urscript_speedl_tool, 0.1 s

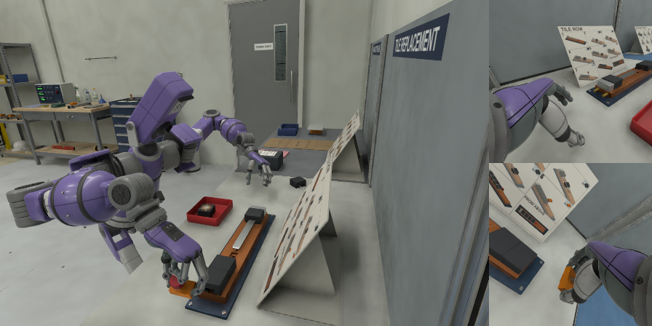R -147 435 467, -6 98 -16, 94 0 -33, 45, tips 14 16 125, 24 75 126, 6 76 126, -10 43 55. L 29 494 1097, -17 85 -49, -80 17 57, 72, tips 15 -4 125, 24 -90 126, 6 -90 126, -10 -41 66. Base. Camera 561, -2 35 94, 100 5 0

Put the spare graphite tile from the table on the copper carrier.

speedl(in_tool([0.000, 0.000, 0.000, 0.00, 0.00, 0.00]), a=5) # right
rq_move(177) # right
set_thumb([0.000, 0.000, 0.000]) # right
set_index([0.000, 0.000, 0.000]) # right
set_middle([0.000, 0.000, 0.000]) # right
set_ring([0.000, 0.000, 0.000]) # right
speedl(in_tool([-0.117, -0.057, -0.053, 0.32, -0.14, -0.59]), a=5) # left
rq_move(64) # left
set_thumb([0.000, 0.000, 0.000]) # left
set_index([0.000, 0.000, 0.000]) # left
set_middle([0.000, 0.000, 0.000]) # left
set_ring([0.000, 0.000, 0.000]) # left
set_base([0.000, 0.000, 0.00])
